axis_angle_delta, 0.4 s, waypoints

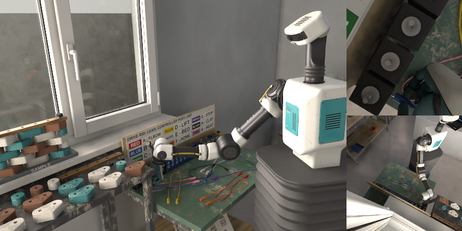R 635 -348 34, 73 31 -61, -45 -46 -77, 0, tips 18 37 106, 18 58 108, 6 45 63, -10 44 56, -22 42 51. Base. Camera 634 899 783, -12 -94 -30, -99 14 -4

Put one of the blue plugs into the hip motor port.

position: 0.6 -0.7 0.2; rotation: 0.54 0.56 -0.63 5.4; thumb: 0.4 2.3 -1.6; index: 0.5 -2.2 -1.7; middle: 0.0 0.0 0.0; ring: 0.0 0.0 0.0; little: 0.0 0.0 0.0
base: 0.0 0.0 0.0
